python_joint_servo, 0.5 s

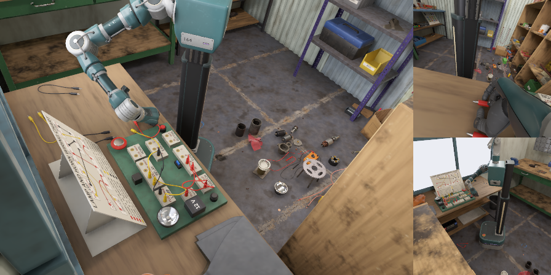R joints 47 50 -84 104 99 -81 -71, 269 -143 780, -33 -24 -91, -59 81 0, 10, tips 17 29 106, 18 65 108, 6 43 74, -10 40 66, -22 39 60. Torso joints 724. Base. Camera 1211 182 1791, -67 -3 -74, -19 97 14
arm.servo_j([0.820, 0.878, -1.464, 1.814, 1.733, -1.408, -1.240])
arm.gripper.move(0.010)
arm.move_thumb(0.017, 0.029, 0.106)
arm.move_index(0.018, 0.065, 0.108)
arm.move_middle(0.006, 0.043, 0.074)
arm.move_ring(-0.010, 0.040, 0.066)
arm.move_little(-0.022, 0.039, 0.060)
torso.move(0.724)
base.move(0.000, 0.000, 0.000)

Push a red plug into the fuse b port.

arm.servo_j([0.818, 0.874, -1.464, 1.806, 1.733, -1.408, -1.244])
arm.move_index(0.017, 0.064, 0.108)
arm.move_middle(0.006, 0.044, 0.074)
arm.move_ring(-0.010, 0.040, 0.065)
arm.move_little(-0.021, 0.040, 0.060)
